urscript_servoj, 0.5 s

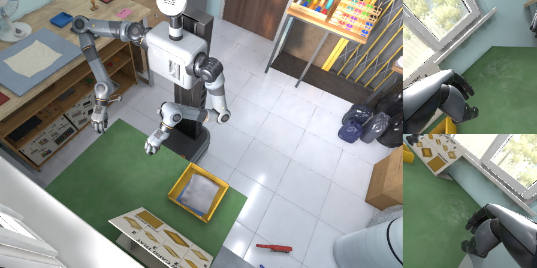R joints 58 83 -97 128 -2 -35 93, 509 -160 98, 19 8 -98, 91 37 20, 26, tips 17 26 123, 25 68 125, 6 68 125, -13 41 67. L joints -5 24 -25 139 -1 -81 27, 473 165 156, 17 -1 -98, -98 12 -17, 26, tips 17 -25 123, 25 -68 124, 6 -68 124, -13 -40 67. Torso joints 657. Base. Camera 894 627 1274, -48 -24 -84, -55 83 8
servoj([1.0153, 1.4410, -1.6917, 2.2282, -0.0431, -0.6026, 1.6314]) # right
rq_move(187) # right
set_thumb([0.017, 0.026, 0.123]) # right
set_index([0.025, 0.068, 0.125]) # right
set_middle([0.006, 0.068, 0.125]) # right
set_ring([-0.013, 0.041, 0.067]) # right
servoj([-0.0806, 0.4115, -0.4302, 2.4269, -0.0185, -1.4191, 0.4718]) # left
rq_move(185) # left
set_thumb([0.017, -0.025, 0.123]) # left
set_index([0.025, -0.068, 0.124]) # left
set_middle([0.006, -0.068, 0.124]) # left
set_ring([-0.013, -0.040, 0.067]) # left
set_torso([0.657])
set_base([0.000, 0.000, 0.0000])

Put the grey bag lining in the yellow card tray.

rq_move(186) # right
set_thumb([0.017, 0.026, 0.124]) # right
set_index([0.026, 0.068, 0.125]) # right
set_ring([-0.013, 0.040, 0.067]) # right
servoj([-0.0886, 0.4139, -0.4206, 2.4319, -0.0026, -1.4086, 0.4634]) # left
set_ring([-0.013, -0.041, 0.067]) # left
set_base([0.000, 0.000, -0.0001])
